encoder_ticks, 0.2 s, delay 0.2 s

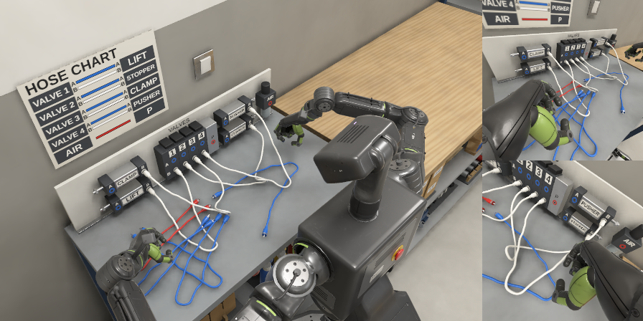R joints 68 65 -56 113 78 -72 38, 472 -238 114, -12 20 -97, 97 21 -8, 14, tips 17 27 107, 17 68 108, 6 44 74, -10 40 66, -21 38 59. L joints 108 100 -97 110 131 -64 4, 361 341 182, -17 -65 -74, -97 26 -1, 14, tips 17 -26 107, 17 -68 108, 7 -44 74, -10 -41 66, -21 -39 60. Torso joints 376. Base. Camera -284 616 1147, 55 -46 -70, -67 -74 -4
2820,2787,1410,3335,2938,1225,2476,14,17,27,107,17,68,108,6,44,74,-10,40,66,-21,38,59,3278,3182,940,3295,3540,1320,2092,14,17,-26,107,17,-68,108,7,-44,74,-10,-41,66,-21,-39,60,376,0,0,2048

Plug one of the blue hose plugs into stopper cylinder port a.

2709,2900,1417,3346,3055,1381,2157,14,17,26,106,17,68,108,6,44,74,-10,40,66,-21,39,59,3278,3182,940,3295,3540,1320,2093,15,17,-26,107,17,-68,108,7,-44,74,-10,-41,66,-21,-39,60,376,0,0,2048
